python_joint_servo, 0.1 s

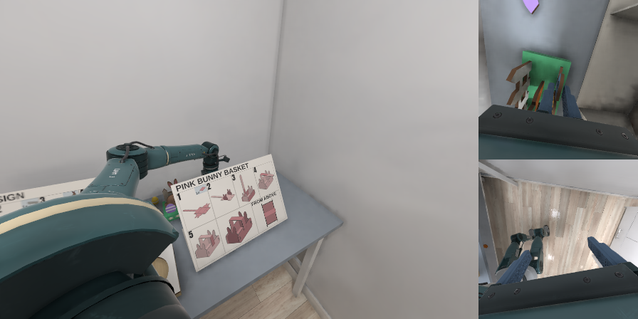R joints 26 127 -5 117 131 -95 19, 274 -395 418, 0 0 -100, 0 -100 0, 110. L joints 73 69 -88 67 -90 75 -23, 461 544 88, 0 0 -100, -35 -94 0, 19. Torso joints 438. Base. Head 41 30. Camera 97 60 591, 65 57 -50, 66 -75 0
right.servo_j([0.448, 2.214, -0.080, 2.050, 2.284, -1.653, 0.334])
right.gripper.move(0.110)
left.servo_j([1.275, 1.206, -1.543, 1.163, -1.567, 1.303, -0.403])
left.gripper.move(0.019)
torso.move(0.438)
base.move(0.000, 0.000, 0.000)
head.move(0.722, 0.521)

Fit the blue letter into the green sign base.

left.servo_j([1.283, 1.212, -1.540, 1.173, -1.569, 1.313, -0.399])
head.move(0.719, 0.521)
